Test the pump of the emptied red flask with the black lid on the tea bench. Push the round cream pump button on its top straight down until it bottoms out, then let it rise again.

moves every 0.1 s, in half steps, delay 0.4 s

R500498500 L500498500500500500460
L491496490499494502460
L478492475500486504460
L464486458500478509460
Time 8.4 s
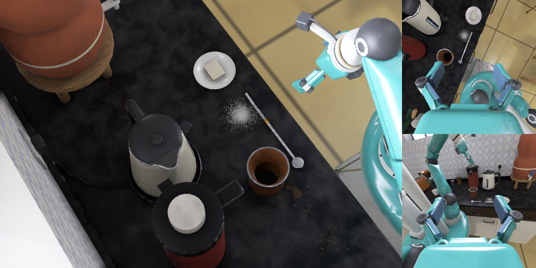C568 R620781482432507427427511568096e698765465 L541788402466590528558497581096e585777333

L451484442499470513460
L446484435499466513460
L444484434499464513460
L442486433498464514463
L440488432498464514500
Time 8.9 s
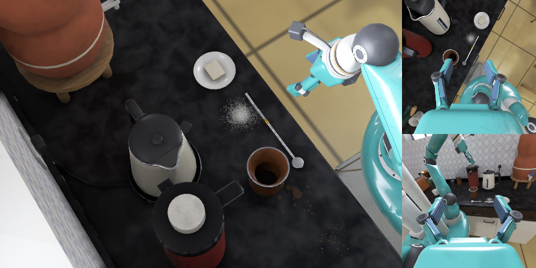C568 R620781482432507427427511568096e698765465 L533786394457587522545500589051e590777333

L440490432498462514500
L442490433498462514500
L443492431498464514500
L443496431498464514500
L443498431498464514500
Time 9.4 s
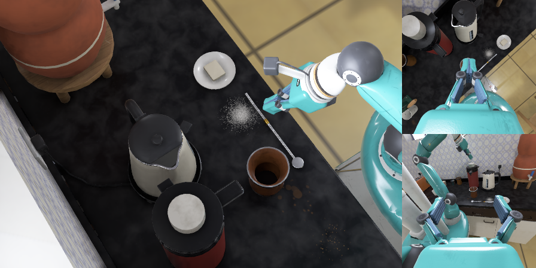C568 R620781482432507427427511568096e698765465 L517783377442582504513504599000e606769345

L443500431497464516500
L443504431497464516500
L443508431498462514500
L446512435500464515500
L451514442499468513500
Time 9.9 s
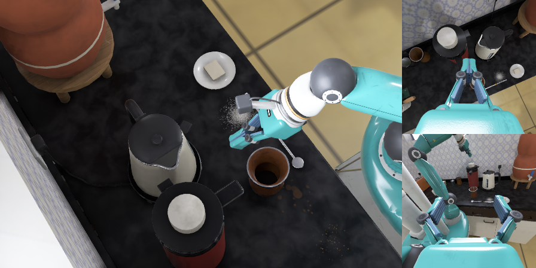C568 R620781482432507427428511568096e698765465 L501782358435574482479505598000e607762362

L460512452498474510500
L469510465499480508500
L483508479499488506500
L492502492
hold
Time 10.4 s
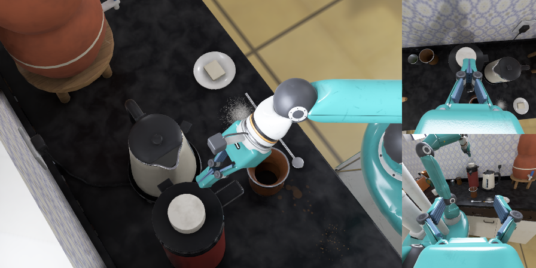C568 R620781482432507427428511568096e698765465 L488785343435566462450501587000e595760368

hold
hold
hold
hold
L501496498
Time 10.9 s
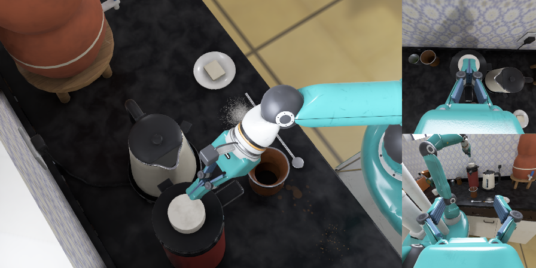C568 R620781482432507427427511568096e698765465 L485787340436565459446500584000e593760369

hold
hold
L498502499
L490518493
L480536487
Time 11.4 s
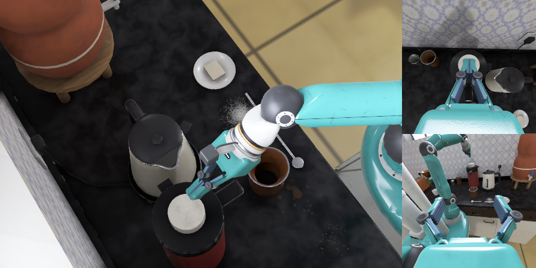C568 R620781482432507427427511568096e698765465 L485786340436564459446500584000e593760369

L478548486
L479550489
L486548492
L493546495
L497540497
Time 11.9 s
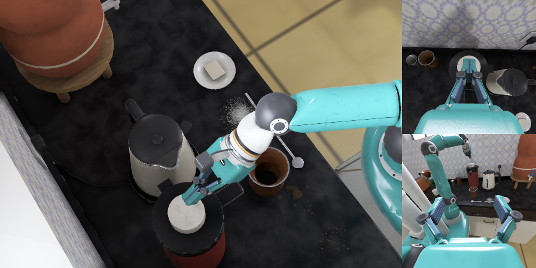C568 R620781482432507427427511568096e698765465 L482794338436565459446500584000e590761370

L498534499
L500530500
L500530500
L498530499
L498526499
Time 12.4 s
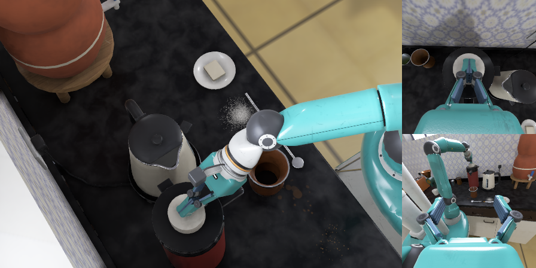C568 R620781482432507427427511568096e698765465 L479805336436564459446500584000e587761370

L498518499
L498516499
hold
hold
L498500499
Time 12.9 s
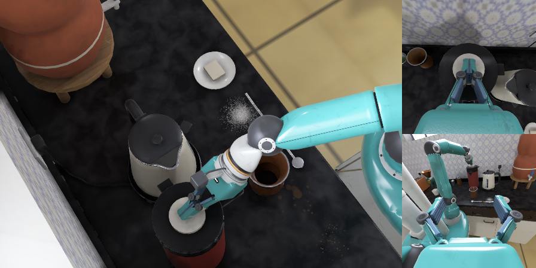C568 R620781482432507427427511568096e698765465 L479810337435563458446500584000e587761370

L500482500
L500462500
L504452502501500498540
L510440507500500500540
L519430512500500500540
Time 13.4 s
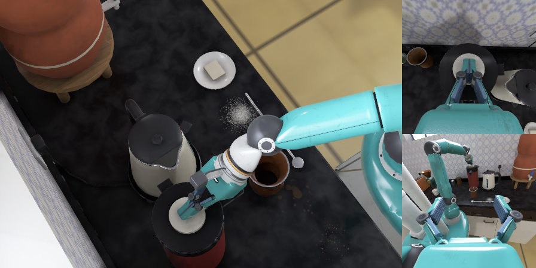C568 R620781482432507427427511568096e698765465 L479808337435564458446500584000e587761370

L543432527500500500540
L564442543500500500540
L568460545500500500540
L558476538500500500540
L532492523501500498540
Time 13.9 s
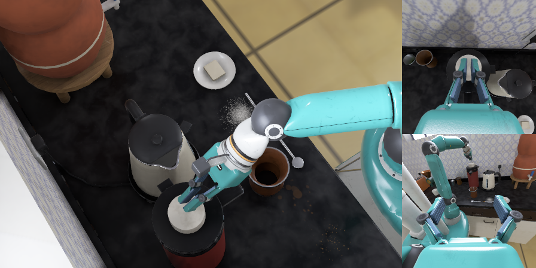C568 R620781482432507427427511568096e698765465 L484792340436565458446500584020e593760369

L510498507501500498539
hold
L500498500
hold
hold
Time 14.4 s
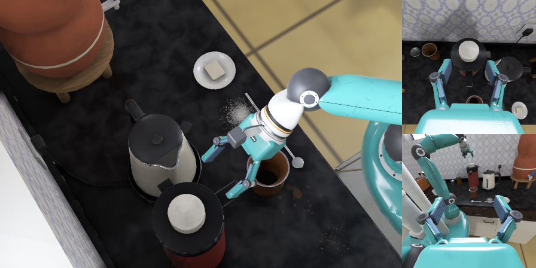C568 R620781482432507427427511568096e698765465 L496787347436565459446500584084e604762363

hold
hold
hold
hold
hold
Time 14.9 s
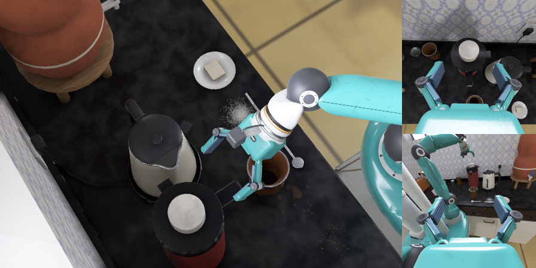C568 R620781482432507427427511568096e698765465 L496787347436565459446500584096e603762363

hold
hold
hold
hold
hold
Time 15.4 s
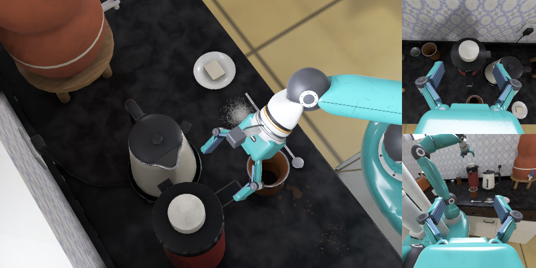C568 R620781482432507427427511568096e698765465 L496787347436565459446500584096e603762363

hold
hold
hold
hold
hold
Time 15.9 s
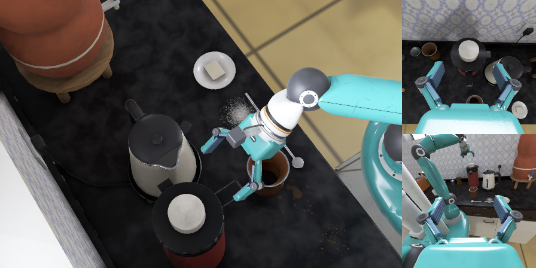C568 R620781482432507427427511568096e698765465 L496787347436565459446500584096e603762363

hold
hold
hold
hold
hold
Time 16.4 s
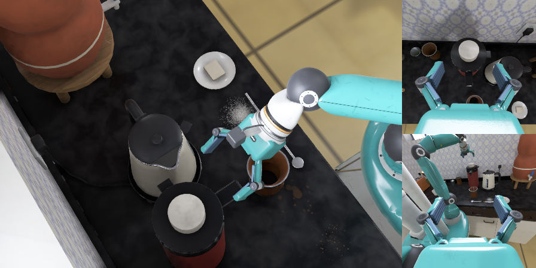C568 R620781482432507427427511568096e698765465 L496787347436565459446500584096e603762363

done
